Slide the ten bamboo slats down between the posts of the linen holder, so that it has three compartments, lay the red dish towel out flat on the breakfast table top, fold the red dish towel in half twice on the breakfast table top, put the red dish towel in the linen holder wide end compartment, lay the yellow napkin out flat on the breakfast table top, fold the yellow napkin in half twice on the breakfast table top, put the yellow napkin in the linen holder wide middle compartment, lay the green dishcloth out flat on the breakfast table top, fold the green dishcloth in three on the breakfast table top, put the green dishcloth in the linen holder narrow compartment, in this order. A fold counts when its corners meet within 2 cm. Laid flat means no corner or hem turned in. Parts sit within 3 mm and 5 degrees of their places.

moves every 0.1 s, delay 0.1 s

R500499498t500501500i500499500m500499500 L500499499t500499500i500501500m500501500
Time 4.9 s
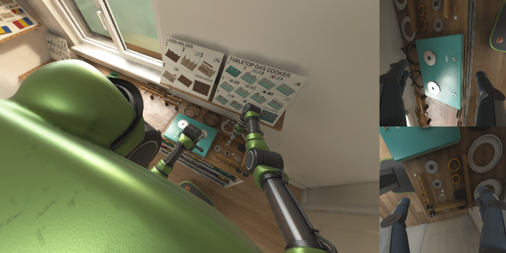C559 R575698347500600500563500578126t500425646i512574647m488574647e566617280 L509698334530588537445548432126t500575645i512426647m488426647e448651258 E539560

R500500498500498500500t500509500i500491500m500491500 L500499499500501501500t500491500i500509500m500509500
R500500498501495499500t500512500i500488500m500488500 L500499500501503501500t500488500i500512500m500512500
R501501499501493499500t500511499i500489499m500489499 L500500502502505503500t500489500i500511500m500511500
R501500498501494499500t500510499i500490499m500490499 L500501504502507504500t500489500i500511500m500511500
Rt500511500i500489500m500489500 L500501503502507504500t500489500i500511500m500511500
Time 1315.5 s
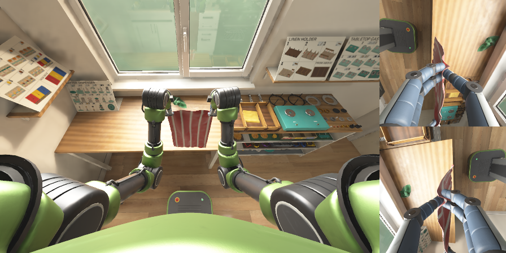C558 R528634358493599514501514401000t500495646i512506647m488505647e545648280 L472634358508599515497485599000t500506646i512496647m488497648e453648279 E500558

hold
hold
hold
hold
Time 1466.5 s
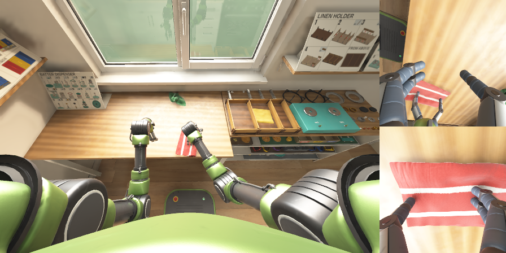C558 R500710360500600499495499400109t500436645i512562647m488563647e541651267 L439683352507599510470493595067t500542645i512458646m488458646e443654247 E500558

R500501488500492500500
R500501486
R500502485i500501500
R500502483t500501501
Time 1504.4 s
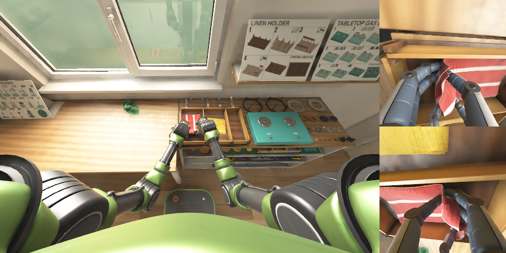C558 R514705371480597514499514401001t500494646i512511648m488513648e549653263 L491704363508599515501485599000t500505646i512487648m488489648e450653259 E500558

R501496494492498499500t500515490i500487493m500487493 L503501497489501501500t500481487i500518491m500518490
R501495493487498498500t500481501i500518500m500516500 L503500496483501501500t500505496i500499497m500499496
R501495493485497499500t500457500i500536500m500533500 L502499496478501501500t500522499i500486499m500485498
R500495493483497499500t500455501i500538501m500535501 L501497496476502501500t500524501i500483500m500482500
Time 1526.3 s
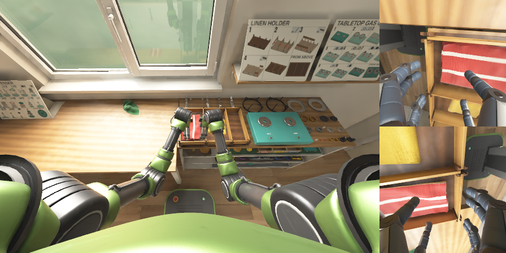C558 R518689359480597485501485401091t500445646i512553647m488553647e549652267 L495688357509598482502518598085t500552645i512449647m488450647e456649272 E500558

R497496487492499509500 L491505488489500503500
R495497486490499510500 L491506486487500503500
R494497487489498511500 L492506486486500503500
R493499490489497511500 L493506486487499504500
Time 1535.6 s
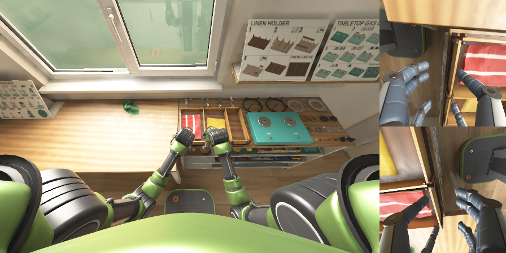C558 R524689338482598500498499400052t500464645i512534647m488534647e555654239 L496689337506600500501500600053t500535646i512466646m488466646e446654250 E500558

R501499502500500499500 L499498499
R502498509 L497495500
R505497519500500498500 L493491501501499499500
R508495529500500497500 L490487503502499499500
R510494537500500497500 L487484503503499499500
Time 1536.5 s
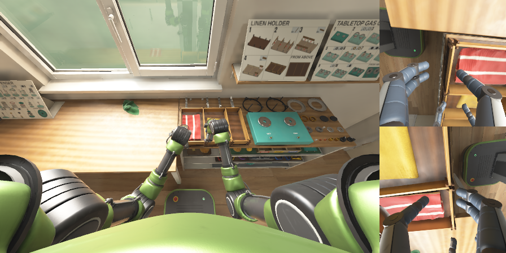C558 R528687353487599499498499400053t500464645i512534647m488534647e552654254 L492683338507600504499496600053t500535646i512466646m488466646e445654248 E500558

R510497546500500497500 L488488505502499499500
R508498547 L489488505502499499500
R508501549501499498500 L490489505502499499500
R508503550501499498500 L490490504502499499500
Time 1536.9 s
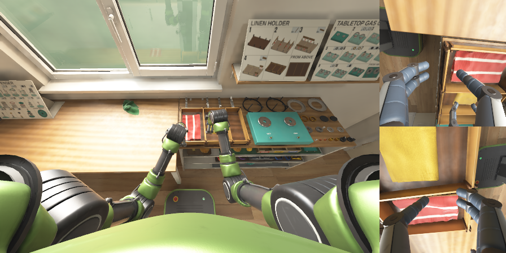C558 R531687366490599499498499400053t500464645i512534647m488534647e550652267 L488679340509599506498495600053t500535646i512466646m488466646e445654248 E500558

R508504550501499498500 L491491505502499499500
R508503546501499498500 L492492505
R508503538 L494494504502499500500
R507502527 L496495503501499500500
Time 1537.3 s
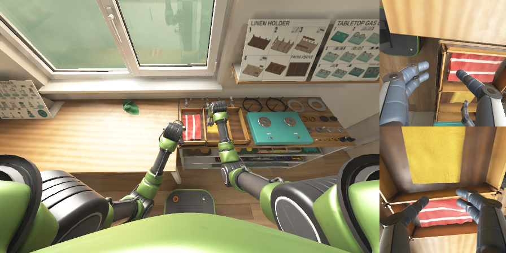C558 R533688383492600499499499400053t500464645i512534647m488534647e549647281 L485676342510599508497492600053t500535646i512466646m488466646e445654248 E500558

hold
R502500505
hold
hold
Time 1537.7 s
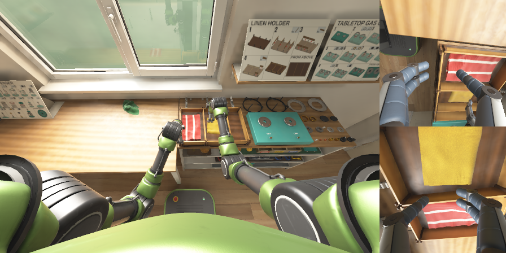C558 R535689390493600500500500400053t500464645i512534647m488534647e549644287 L484675343510599509496492600053t500535646i512466646m488466646e445654248 E500558

hold
L500499499
R500499500e499502502 Le501503502
Re499506503 Le502508504
R500498499e499511504 Le503513506
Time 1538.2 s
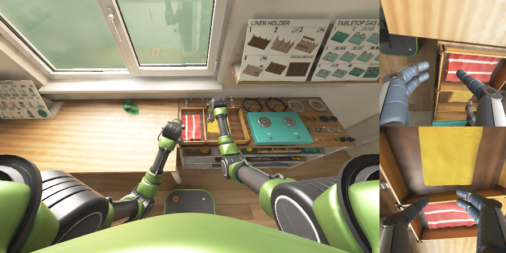C558 R535689390493600500500500400053t500464645i512534647m488534647e549644287 L484675343510599509496492600053t500535646i512466646m488466646e445654248 E500558

R500498499e499516504 L500498499e504517508
Re499519505 Le505521511
Re499521506 Le506524513
Re499523507 Le507525514
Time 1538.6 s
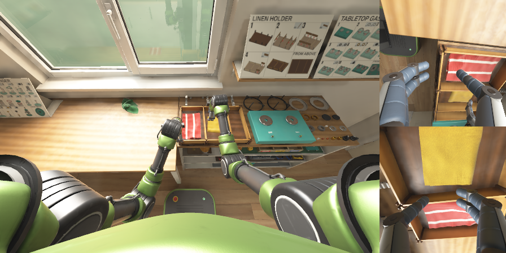C558 R535683390493600500500500400053t500464645i512534647m488534647e549643288 L484669343510599509496492600053t500535646i512466646m488466646e446653250 E500558

Re499523508 Le507526515
Re499523508 Le507526515
Re499522508 L500500499e507524515
Re499519508 Le507522514
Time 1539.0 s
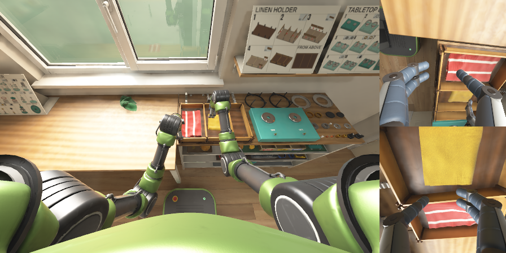C558 R535674390493600500500500400053t500464645i512534647m488534647e549642290 L484660343510599509496492600053t500535646i512466646m488466646e448653254 E500558

R500500499e499516507 Le506518513
Re499513506 L500500499e505514510
Le503510508
hold
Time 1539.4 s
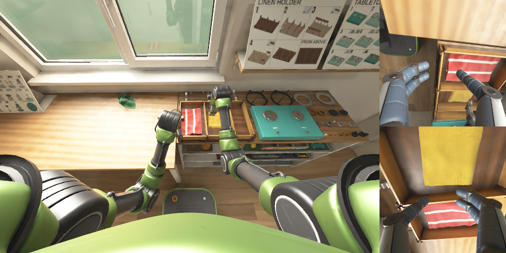C558 R535668390493600500500500400053t500464645i512534647m488534647e548642292 L484654343510599509496491600053t500535646i512466646m488466646e450653258 E500558

hold
hold
Lt500503500i500502500m500501500
Lt500510500i500512502m500512502
Li500510503m500510503
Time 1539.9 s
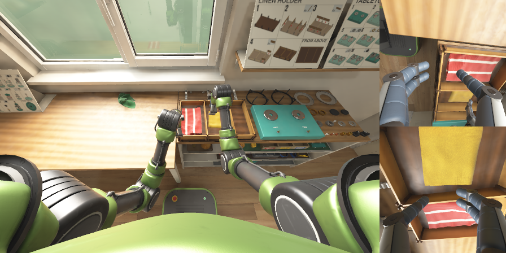C558 R535667390493600500500500400053t500464645i512534647m488534647e548642292 L484653343510599509496492600053t500537646i512467646m488466646e450653259 E500558

Li500511502m500511502
Li500514499m500514499
Li500515498m500515498
Li500513498m500513498
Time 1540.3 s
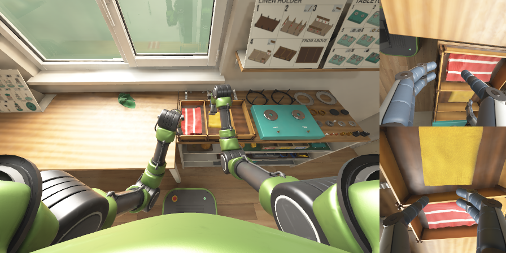C558 R535667390493600500500500400053t500464645i512534647m488534647e548642292 L484653343510599509496492600046t500545646i512482648m488482648e450653259 E500558

hold
hold
hold
hold
Rt500517501i500487500m500487500
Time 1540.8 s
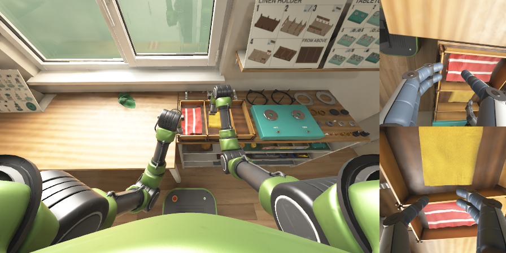C558 R535667390493600500500500400053t500464645i512534647m488534647e548642292 L484653343510599509496492600036t500545646i512492647m488492647e450653259 E500558

Rt500515502
Rt500516501
Rt500515499
hold
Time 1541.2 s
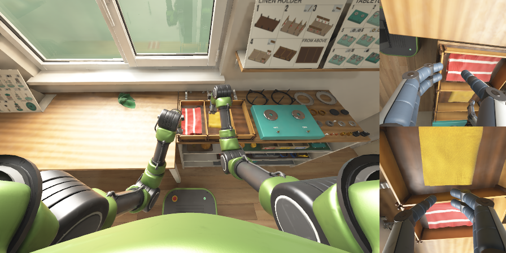C558 R535667390493600500500500400024t500481647i512522647m488522647e548642292 L484653343510599509496492600036t500545646i512492647m488492647e450653259 E500558

hold
hold
hold
hold
R500500503498502501500 L506501504
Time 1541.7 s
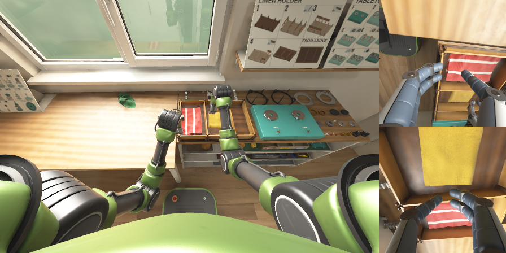C558 R535667390493600500500500400014t500491645i512521647m488521647e548642292 L484653343510599509496492600036t500545646i512492647m488492647e450653259 E500558

R500501507496505503500 L513503509500501500500
R502504513492509506500 L523507516499502500500
R503506518490512509500 L530510520498503500500
R504507520488514510500 L536512523498503500500
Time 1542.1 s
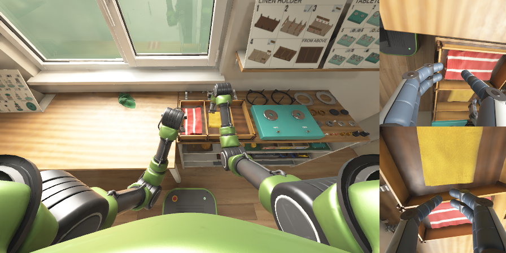C558 R535668393489599495494495400014t500491645i512521647m488521647e549640295 L488655346510599508497492600036t500545646i512492647m488492647e452653262 E500558

R503508518488515511500 L539512525498503500500
R503508515487516511500 L541513524498503500500
R502508512487516511500 L542513522
R502508509487514512500 L543513522498502499500
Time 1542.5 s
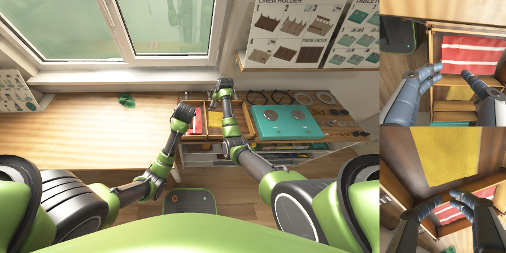C558 R536671398475596484479479404013t500491645i512521647m488521647e550633304 L500659354510599505500495600036t500545646i512492647m488492647e457650269 E500558

R501509506488512512500 L544513524
R502509503488510512500 L545512525499502499500
R502510502488509513500 L546512525499501499500
R503509502488509513500 L545513525499501499500
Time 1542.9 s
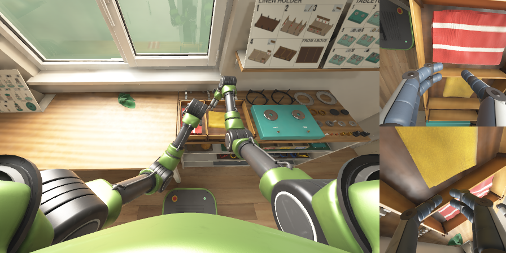C558 R536674400461589476471463412013t500491645i512521647m488521647e553627311 L514663362510599502502497600036t500545646i512492647m488492647e464646277 E500558

R503510501489509513500 L542515523499501499500
R502510501489508512500 L536516518499501499500
R502509500491507511500 L530516512
R501508500493505507500 L524516507
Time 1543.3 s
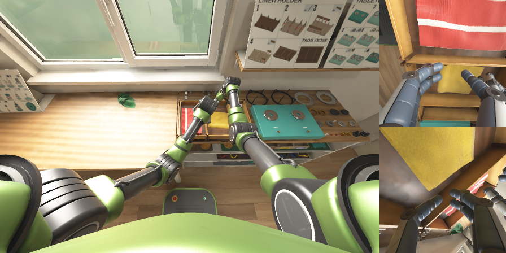C558 R536677401446578469470448420013t500491645i512521647m488521647e556621317 L528668369511599500503499600036t500545646i512492647m488492647e472641284 E500558

R501507499 L520517504
R499506500 L516519502
R499506498 L513520501
R498504499 L509517501
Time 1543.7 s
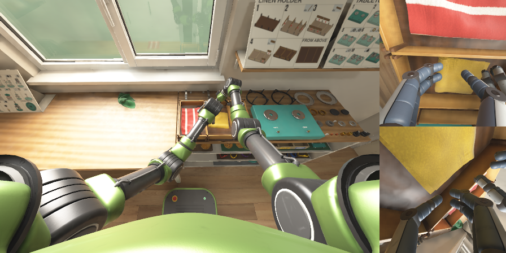C558 R537680401442574467469443424013t500491645i512521647m488521647e558617320 L534674370511599500503499600036t500545646i512492647m488492647e475638286 E500558

R499503499 L506514500
hold
L501504499
R499499498
